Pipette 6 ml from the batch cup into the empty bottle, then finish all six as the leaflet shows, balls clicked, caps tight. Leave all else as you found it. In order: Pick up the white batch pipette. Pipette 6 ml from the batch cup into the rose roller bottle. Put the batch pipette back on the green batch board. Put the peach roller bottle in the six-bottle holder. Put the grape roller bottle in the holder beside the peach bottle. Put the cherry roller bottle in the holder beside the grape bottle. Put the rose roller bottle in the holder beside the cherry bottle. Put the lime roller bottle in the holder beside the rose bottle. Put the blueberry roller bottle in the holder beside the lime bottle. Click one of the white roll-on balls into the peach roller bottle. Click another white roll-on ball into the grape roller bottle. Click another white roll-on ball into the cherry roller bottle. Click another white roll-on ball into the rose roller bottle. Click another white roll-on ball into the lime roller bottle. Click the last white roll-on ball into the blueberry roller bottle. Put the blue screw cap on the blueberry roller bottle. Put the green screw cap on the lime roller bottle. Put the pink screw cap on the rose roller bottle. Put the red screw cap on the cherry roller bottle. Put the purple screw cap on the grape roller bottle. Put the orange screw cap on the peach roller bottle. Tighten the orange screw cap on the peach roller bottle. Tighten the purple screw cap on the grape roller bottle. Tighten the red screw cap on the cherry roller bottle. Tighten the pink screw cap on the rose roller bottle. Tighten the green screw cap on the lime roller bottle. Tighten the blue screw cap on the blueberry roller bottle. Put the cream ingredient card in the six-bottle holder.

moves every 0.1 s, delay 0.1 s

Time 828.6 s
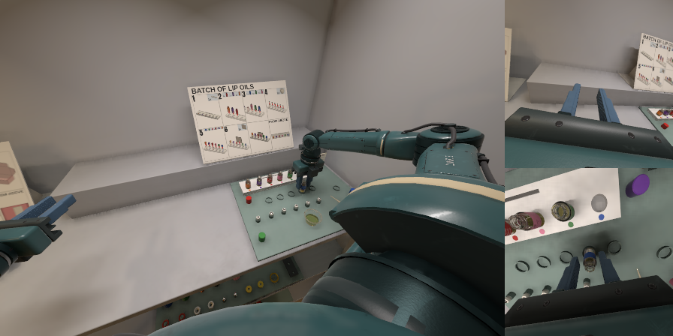C538 R556623377499600501594501534036e600543321 L397571313488514598599500513032e381515205 E463538

R500500500500500500477
hold
hold
hold
R500498501
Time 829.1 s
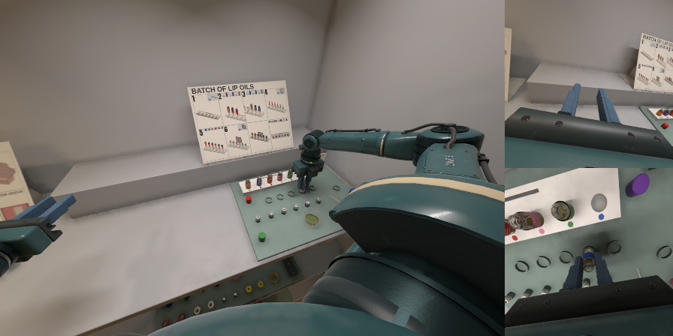C538 R556623377499600501594501534021e600543321 L397571313488514598599500513032e381515205 E463538

R500490502500498500500
R500481507500496500500
R501481521500493500500
R501487536500492500500
R501492543500491500500e474501523
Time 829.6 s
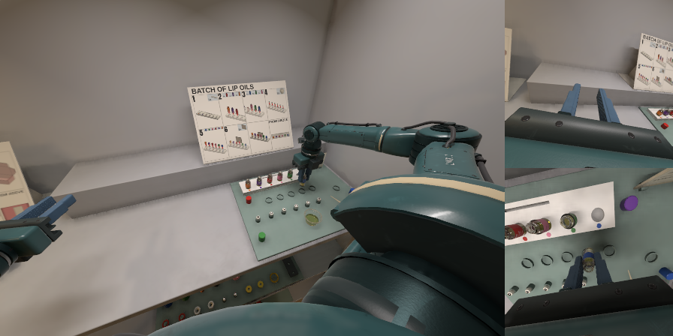C538 R557616383499600501591501541021e599543322 L397571313488514598599500513032e381515205 E463538

R501494540501491500500
R502498531501493500500
R502505520501495500500
R501506510501497500500
R500504503
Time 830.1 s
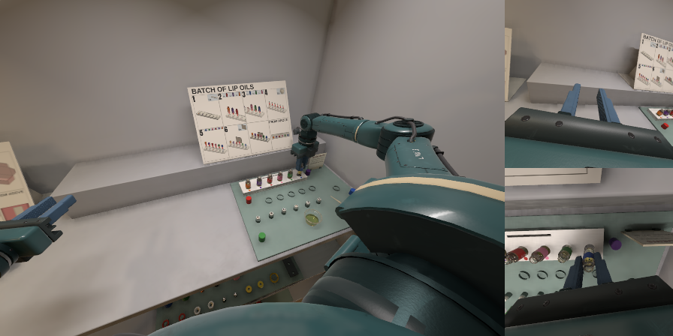C538 R557616399498600501585501552021e587544331 L397571313487514598599500513032e381516205 E463538

R500502500
hold
hold
hold
hold
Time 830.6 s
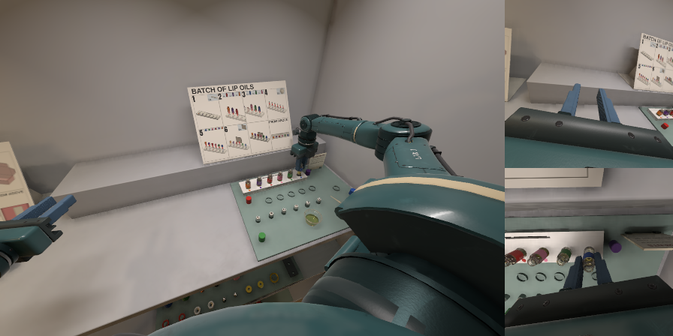C538 R557616400498600501585501552021e586545331 L397571313488514598599500513032e381516205 E463538

R501502499
R501503499
R501505500
R500507500
R500510501
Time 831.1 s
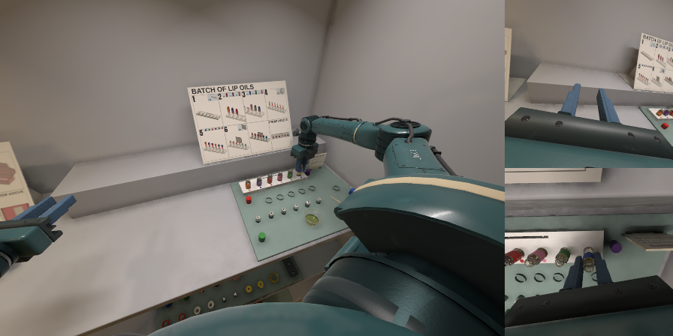C538 R558618399498600501585501552021e586545331 L397571313488514598599500513032e381516205 E463538

R500511501
R500507501
hold
hold
R501500500500500500514
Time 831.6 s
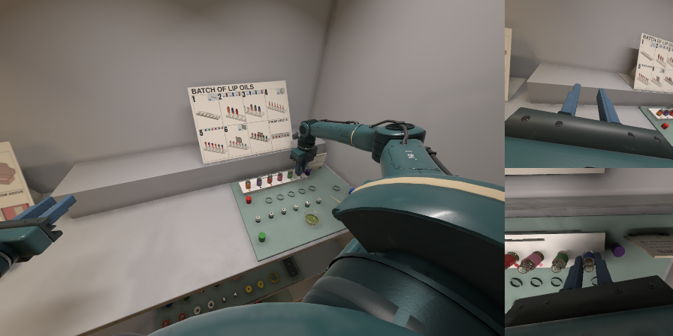C538 R558622400498600501585501552021e585546332 L397571313488514598599500513032e381516205 E463538

R501500500500500500508
R500500500
hold
R500498500
R500487500
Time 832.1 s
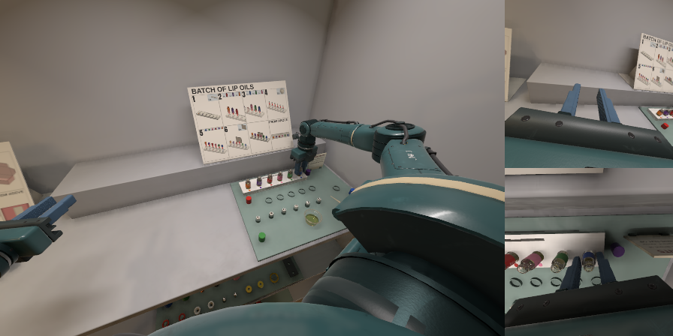C538 R558622400498600501585501552029e585546332 L397571313488514598599500513032e381516205 E463538

R499475499500502500500
R496466494500503500500
R492465488500503500503
R481481475500503500500
R469500463499503500495
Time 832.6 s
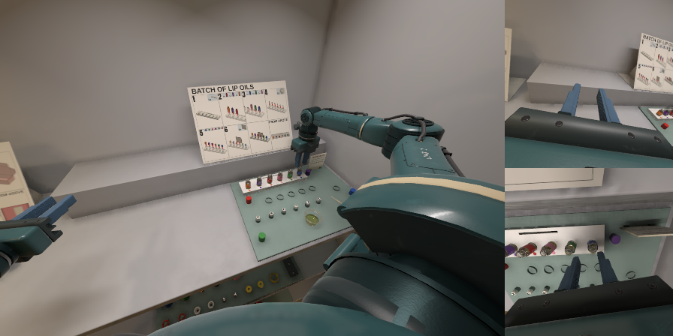C538 R555608396498600502587501549032e589543330 L397571313488514598599500513032e381516205 E463538

R463511457499504499500
R461511456499504500500
R462510456500503500500
R464510456500503501500
R465510456499503501500e497499503
